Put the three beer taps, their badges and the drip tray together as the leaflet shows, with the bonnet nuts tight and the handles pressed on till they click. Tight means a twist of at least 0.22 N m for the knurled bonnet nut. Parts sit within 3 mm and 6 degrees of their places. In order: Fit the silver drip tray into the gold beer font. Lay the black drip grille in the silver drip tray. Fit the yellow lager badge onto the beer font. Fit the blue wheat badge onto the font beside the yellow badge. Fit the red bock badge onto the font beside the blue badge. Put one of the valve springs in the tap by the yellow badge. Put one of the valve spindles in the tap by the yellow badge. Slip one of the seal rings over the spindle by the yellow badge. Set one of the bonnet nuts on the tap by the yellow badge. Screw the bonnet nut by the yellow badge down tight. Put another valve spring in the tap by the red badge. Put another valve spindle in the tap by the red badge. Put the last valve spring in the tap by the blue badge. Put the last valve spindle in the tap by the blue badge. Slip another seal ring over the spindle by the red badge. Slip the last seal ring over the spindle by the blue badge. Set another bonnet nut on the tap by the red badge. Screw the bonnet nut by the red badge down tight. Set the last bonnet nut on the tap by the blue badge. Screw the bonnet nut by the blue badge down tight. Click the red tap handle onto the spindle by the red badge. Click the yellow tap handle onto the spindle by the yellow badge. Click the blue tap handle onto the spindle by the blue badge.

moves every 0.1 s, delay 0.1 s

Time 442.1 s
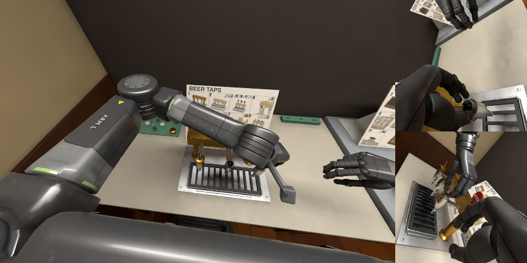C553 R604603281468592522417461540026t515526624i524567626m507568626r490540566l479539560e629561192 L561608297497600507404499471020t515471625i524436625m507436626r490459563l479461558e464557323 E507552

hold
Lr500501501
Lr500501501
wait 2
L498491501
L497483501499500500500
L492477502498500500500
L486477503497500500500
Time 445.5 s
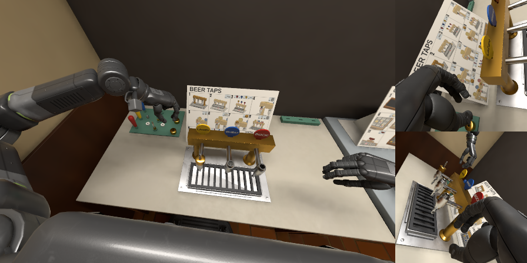C553 R605604281468592522417461540026t515526624i524567626m507568626r490540566l479539560e630561192 L476597343497600497412495453020t515471625i524436625m507436626r490460566l479461559e383555294 E507552

L475516537501495500500
L475516536500495500500
L476516535500495500500
L477517535500495500500
L478519533500496500500
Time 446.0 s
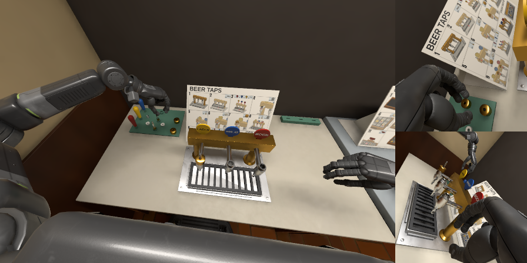C553 R605604281468592522417461540026t515526624i524567626m507568626r490540566l479539560e630561192 L464605361497600496417495445020t515471625i524436625m507436626r490460566l479461559e383557294 E507552

L478521533501496500500
L477522532501495500500
L478523532501495500500
L479523530500496500500e510506510
L480525530500496501500
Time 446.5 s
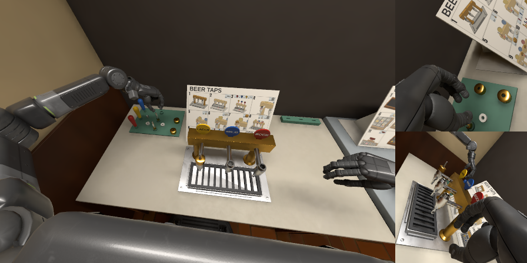C553 R605604281468592522417461540026t515526624i524567626m507568626r490540566l479539560e630561192 L453615377497600496421495439020t515471625i524436625m507436626r490460566l479461559e386562297 E507552

L482528528
L486530524501497500500
L489527521
L491521515501498500500
L494515511
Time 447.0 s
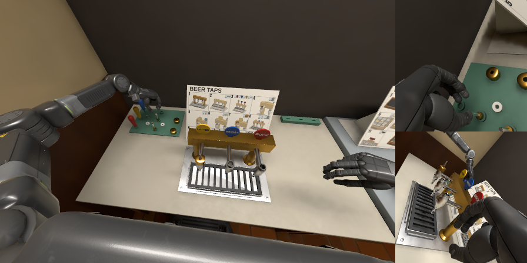C553 R605604281468592522417461540026t515526624i524567626m507568626r490540566l479539560e630561191 L445629390497600496424495435020t515471625i524436625m507436626r490460566l479461559e393567302 E507552

L497508505
hold
L499500500
hold
hold
Lt500501500i500498501m499501499
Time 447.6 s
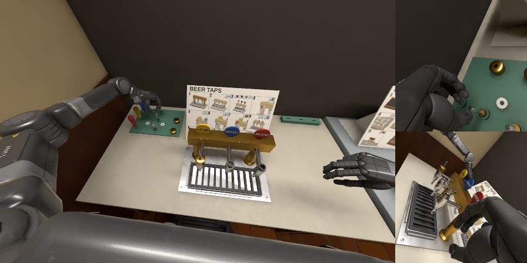C553 R605604281468592522417461540026t515526624i524567626m507568626r490540566l479539560e630561192 L443633393497600497425496434020t515471625i524436625m507436626r490460566l479461559e395570303 E507552

Lt500510501i499488502m499508494
Lt500524502i498473502m499519477
Lt500534499i495467499m500519461
Lt500531497i495472496m501510460
Li494485496m501503477
Li495494498m500501491
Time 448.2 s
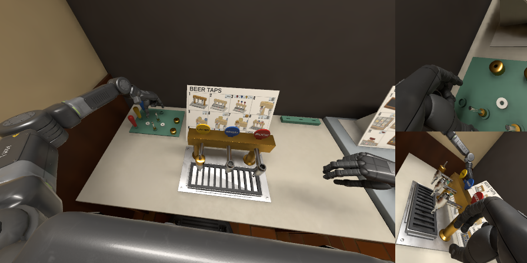C553 R605604281468592522417461540026t515526624i524567626m507568626r490540566l479539560e630561192 L443633393497600497425496434061t515504625i520400626m506457586r490460566l479461559e395570303 E507552

Lm500500496
hold
Lt500490501i500505501m500499498
L500500500t500485502i500510502
L500502500t500485501i500515501
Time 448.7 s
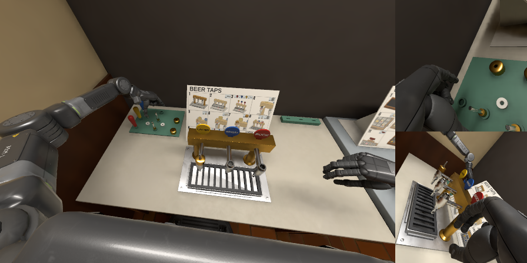C553 R605604281468592522417461540026t515526624i524567626m507568626r490540566l479539560e630561192 L443633393497600497425496434068t515510624i515396624m506457575r490460566l479461559e395570303 E507552

L500503500t500488500i500514500
L500504500t500489500i500512500
L500505500t500488500i500512500
L500506500t500488500i500513500
L500505500t500490500i500512500
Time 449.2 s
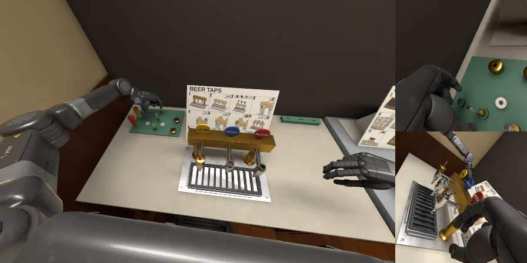C553 R605604281468592522417461540026t515526624i524567626m507568626r490540566l479539560e630561192 L443635393497600497425496434036t515488625i515418625m506457575r490460566l479461559e395571304 E507552

L500505500t500491500i500512500
L500505500t500491500i500510500
L500505500t500497500i500505500
L499505500t500495500i500503500
L499506500t500497499i500503499
